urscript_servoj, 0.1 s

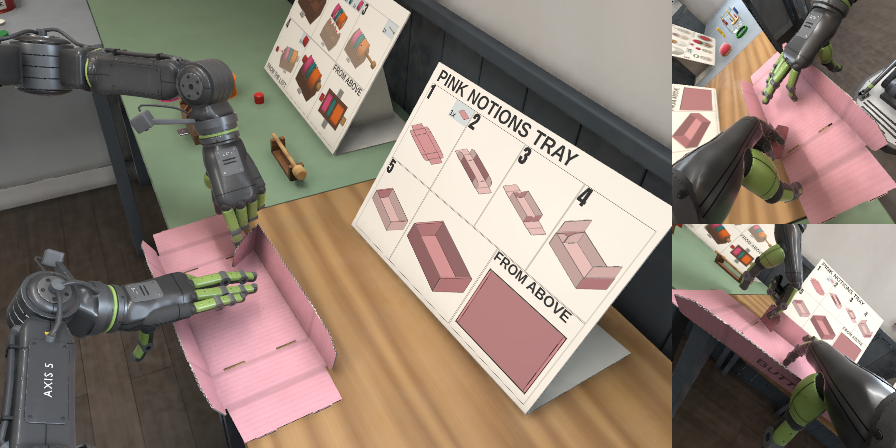R joints 27 30 -75 124 -20 -81 73, 395 -39 778, 34 5 -94, 93 12 35, 96, tips 15 -37 106, 18 89 124, 4 153 102, -17 145 98, -31 125 84. L joints 63 31 -67 84 84 -74 -41, 493 92 829, -1 17 -98, -5 98 17, 41, tips 15 -8 124, 15 -85 126, 6 -43 75, -10 -40 66, -22 -39 60. Torso joints 385. Base. Camera 339 -647 1446, 32 70 -64, 91 -42 0
servoj([0.4700, 0.5241, -1.3007, 2.1561, -0.3498, -1.4161, 1.2676]) # right
rq_move(0) # right
set_thumb([0.015, -0.037, 0.106]) # right
set_index([0.018, 0.089, 0.124]) # right
set_middle([0.004, 0.153, 0.102]) # right
set_ring([-0.017, 0.145, 0.098]) # right
set_little([-0.031, 0.125, 0.084]) # right
servoj([1.0978, 0.5372, -1.1739, 1.4686, 1.4589, -1.2987, -0.7178]) # left
rq_move(145) # left
set_thumb([0.015, -0.008, 0.124]) # left
set_index([0.015, -0.085, 0.126]) # left
set_middle([0.006, -0.043, 0.075]) # left
set_ring([-0.010, -0.040, 0.066]) # left
set_little([-0.022, -0.039, 0.060]) # left
set_torso([0.385])
set_base([0.000, 0.000, 0.0000])

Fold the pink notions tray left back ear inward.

servoj([0.4731, 0.5209, -1.2984, 2.1407, -0.3247, -1.4158, 1.2613]) # right
set_index([0.019, 0.087, 0.124]) # right
set_ring([-0.018, 0.148, 0.094]) # right
set_little([-0.031, 0.125, 0.083]) # right
servoj([1.1160, 0.4595, -1.1782, 1.3569, 1.4525, -1.2952, -0.7534]) # left
rq_move(144) # left
set_index([0.015, -0.086, 0.126]) # left
set_middle([0.006, -0.044, 0.074]) # left
set_ring([-0.010, -0.040, 0.067]) # left
set_base([0.000, 0.000, -0.0003])
